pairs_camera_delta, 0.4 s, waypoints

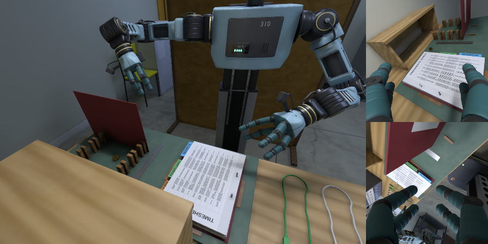R -142 -121 648, 44 87 22, -7 -20 98, 29, tips 18 -23 131, 19 23 131, -19 24 131, -19 -23 131. L 203 51 495, -88 46 8, -6 -27 96, 112, tips 18 66 131, 19 -66 131, -19 -66 131, -19 66 131. Base. Camera 519, -5 -82 -57

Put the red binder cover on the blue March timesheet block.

R: position x=-158 y=-24 z=-23 rotation rx=+18.8 ry=+21.8 rz=+9.4 index index_x=+0 index_y=+0 index_z=+0 middle middle_x=+0 middle_y=+0 middle_z=+0 ring ring_x=+0 ring_y=+0 ring_z=+0 | L: position x=+0 y=+0 z=+0 rotation rx=+0.0 ry=+0.0 rz=-0.1 thumb thumb_x=+0 thumb_y=+0 thumb_z=+0 index index_x=+0 index_y=+0 index_z=+0 middle middle_x=+0 middle_y=+0 middle_z=+0 ring ring_x=+0 ring_y=+0 ring_z=+0 | base forward=+0 left=+0 turn_left=+0.0
